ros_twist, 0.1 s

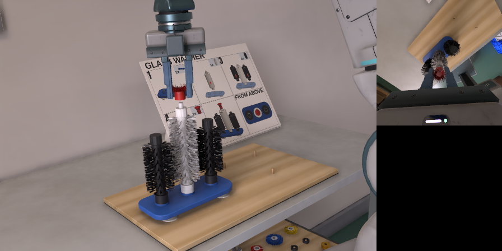R 527 99 251, 0 0 -100, -44 -90 0, 27. Camera -234 418 434, 88 -38 -29, -42 -91 -7

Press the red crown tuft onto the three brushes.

twist: {linear: {x: -0.007, y: 0.000, z: -0.005}, angular: {x: 0.00, y: 0.00, z: 0.00}}
gripper: {position: 0.000}
